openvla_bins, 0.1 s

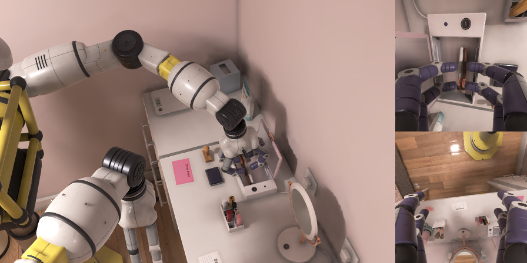R -159 307 1360, 7 65 75, -15 -74 66, 202, tips 29 -117 235, 29 116 235, -29 116 235, -29 -116 235. L 200 140 1839, 24 60 76, -93 36 1, 21, tips 29 25 209, 29 -22 210, -29 -23 210, -29 23 210. Camera 2301, -7 -65 -75

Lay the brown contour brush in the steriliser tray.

128 128 128 128 128 128 255 128 128 128 128 128 128 128 128 128 128 128 128 127 126 126 128 128 128 30 128 128 128 128 128 128 128 128 128 128 128 128
